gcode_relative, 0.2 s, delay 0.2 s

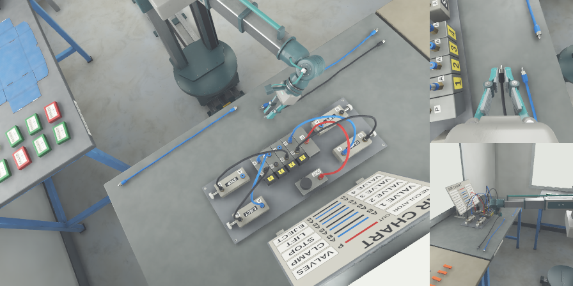R 778 0 47, -5 -63 -77, -98 17 -7, 12. Base. Camera 1158 -243 1066, -36 1 -93, 51 84 -19

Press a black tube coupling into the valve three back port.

G91 G1 X8.7 Y-5.9 Z4.2 A4.0 B-4.6 C-4.4 S0.5
